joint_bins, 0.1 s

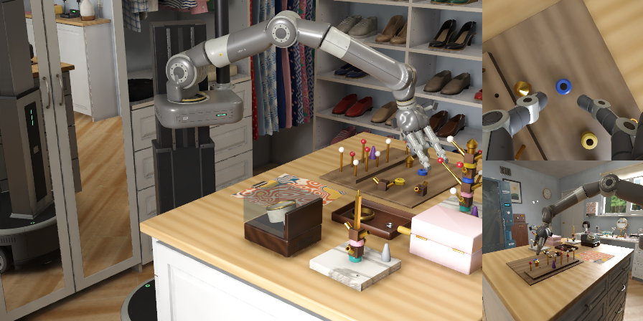R joints -52 61 8 56 -9 57 38, 466 687 88, -2 32 -95, 100 -4 -3, 44, tips 0 -35 176, 30 122 159, 0 32 178, -30 125 157. Torso joints 850. Base. Camera 2315 -417 823, -91 24 -34, 27 96 -2

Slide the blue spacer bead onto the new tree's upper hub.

128 132 129 124 128 128 125 72 128 128 128 128 128 128 128 128 128 128 128 128 128 128 128 128
